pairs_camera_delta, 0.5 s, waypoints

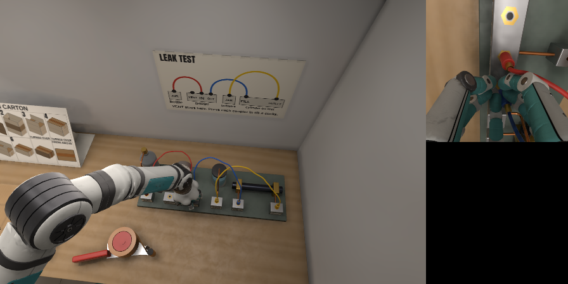R -95 232 1007, 7 48 87, 82 -52 23, 13, tips 0 -15 147, 14 -3 146, 11 11 146, -9 10 145, -14 -5 146. Base. Camera 1069, 0 -53 -85

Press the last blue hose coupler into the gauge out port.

position x=+3 y=-2 z=+1 rotation rx=+0.1 ry=+0.4 rz=-0.2 grip=+32 thumb thumb_x=+0 thumb_y=-13 thumb_z=+0 index index_x=+21 index_y=-7 index_z=+0 middle middle_x=-4 middle_y=+23 middle_z=-2 ring ring_x=+0 ring_y=+23 ring_z=-2 little little_x=-13 little_y=-4 little_z=+0 | base forward=+0 left=+0 turn_left=+0.0
